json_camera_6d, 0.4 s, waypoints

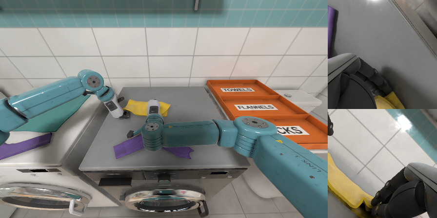R -47 10 543, 0 16 99, 0 -99 16, 0, tips 13 39 125, 22 49 125, 5 49 127. L -202 8 567, 15 4 99, -38 -92 9, 58, tips 4 17 120, 21 -56 125, 4 -57 125. Base. Head 0 40. Camera 394, 0 -76 -65
{"right": {"position": [-0.047, 0.010, 0.543], "rotation": [-1.000, -0.003, 0.002, 0.003, -0.987, 0.162], "gripper": 0.000, "thumb": [0.013, 0.039, 0.125], "index": [0.022, 0.049, 0.125], "middle": [0.005, 0.049, 0.127]}, "left": {"position": [-0.202, 0.008, 0.567], "rotation": [-0.915, 0.386, 0.120, -0.377, -0.921, 0.094], "gripper": 0.058, "thumb": [0.004, 0.017, 0.120], "index": [0.021, -0.056, 0.125], "middle": [0.004, -0.057, 0.125]}, "base": [0.000, 0.000, 0.000], "head": [0.000, 0.701]}

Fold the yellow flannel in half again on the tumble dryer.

{"right": {"position": [-0.049, 0.001, 0.547], "rotation": [-1.000, 0.004, -0.009, -0.005, -0.986, 0.167], "gripper": 0.024, "thumb": [0.015, 0.025, 0.124], "index": [0.021, 0.069, 0.126], "middle": [0.004, 0.067, 0.125]}, "left": {"position": [-0.202, 0.008, 0.567], "rotation": [-0.915, 0.386, 0.120, -0.377, -0.921, 0.094], "gripper": 0.058, "thumb": [0.003, 0.016, 0.120], "index": [0.021, -0.056, 0.125], "middle": [0.004, -0.057, 0.125]}, "base": [0.001, 0.000, 0.000], "head": [0.002, 0.701]}
